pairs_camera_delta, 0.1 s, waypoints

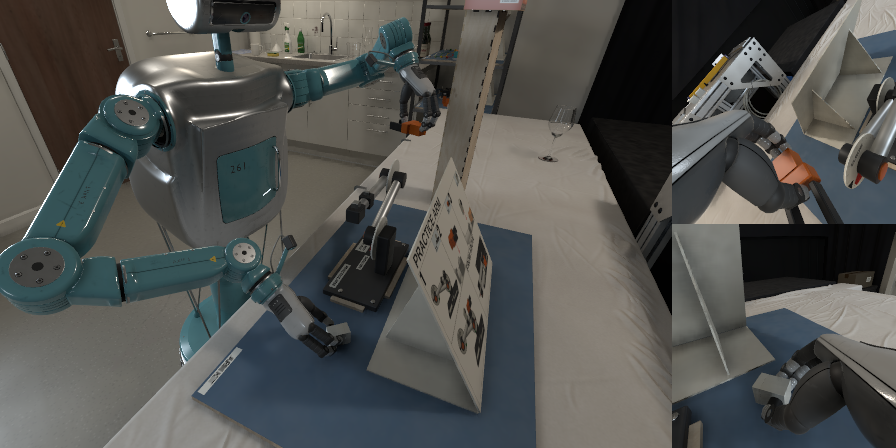R -8 208 651, 67 50 55, 29 51 -81, 31, tips 16 23 124, 21 68 125, 4 68 125. L 205 -263 886, -2 85 53, -67 -40 62, 45, tips 16 -18 124, 22 -77 125, 5 -78 125. Base. Camera 558, 1 -85 -53

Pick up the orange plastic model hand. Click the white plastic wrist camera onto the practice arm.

R: position x=+0 y=-6 z=-5 grip=-14 thumb thumb_x=+1 thumb_y=+19 thumb_z=-5 index index_x=+0 index_y=-10 index_z=-3 middle middle_x=+0 middle_y=-8 middle_z=-2 | L: position x=+1 y=+0 z=+0 rotation rx=+0.1 ry=-0.1 rz=-0.3 grip=-14 thumb thumb_x=+4 thumb_y=-42 thumb_z=-16 index index_x=-2 index_y=+28 index_z=-8 middle middle_x=-1 middle_y=+15 middle_z=-4 | base forward=+0 left=+0 turn_left=+0.0
